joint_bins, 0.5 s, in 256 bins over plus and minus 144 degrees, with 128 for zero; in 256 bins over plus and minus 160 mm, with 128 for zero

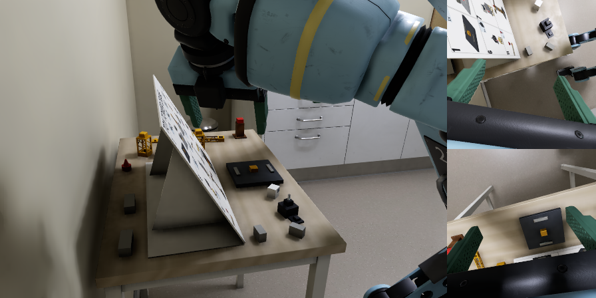R joints 53 108 8 135 122 -96 45, 309 -370 223, 0 0 -100, 0 100 0, 110. L joints 141 9 -86 47 -51 98 -70, 598 19 287, -23 -47 -85, -90 44 1, 90. Torso joints 297. Base. Camera 683 499 456, -15 -90 -40, -99 16 1

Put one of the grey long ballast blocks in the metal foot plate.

128 128 128 128 128 128 128 255 124 135 128 129 129 104 145 209 128 128 128 128
